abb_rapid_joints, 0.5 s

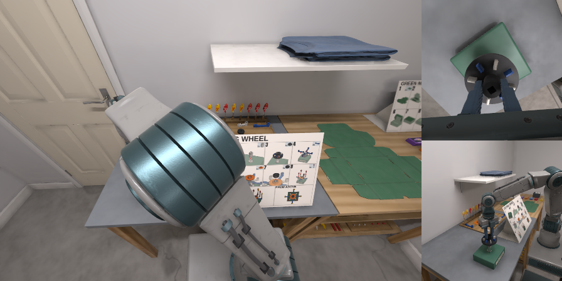R joints -84 23 -46 98 17 67 63, 380 361 164, 0 0 -100, -49 -87 0, 27. Torso joints 460. Base. Camera 6 146 616, 72 -4 -69, -5 -100 0
MoveAbsJ [-83.8,22.6,-45.8,97.8,17.3,67.0,62.6], vmax, fine, tool0;
g_MoveTo 27.2;
Set_torso [460.1];
Set_base [0.0,0.0,0.0];

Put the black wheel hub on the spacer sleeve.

MoveAbsJ [-83.5,23.2,-45.3,98.9,17.8,65.4,62.2], vmax, fine, tool0;
g_MoveTo 17.9;
Set_base [-0.1,0.0,0.0];
